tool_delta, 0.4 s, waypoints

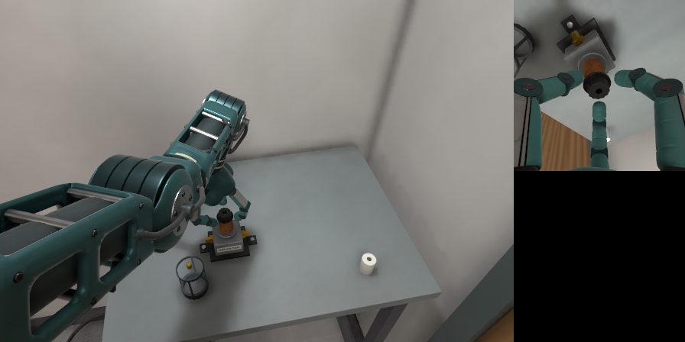R -77 593 471, 16 98 13, 75 -20 63, 43, tips 0 -30 153, 25 15 152, -26 15 153. Base. Camera 716, -1 71 71, 100 1 0

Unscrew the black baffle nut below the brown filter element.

R499500500500478606500t500500500i499499500m501499499 B501500500
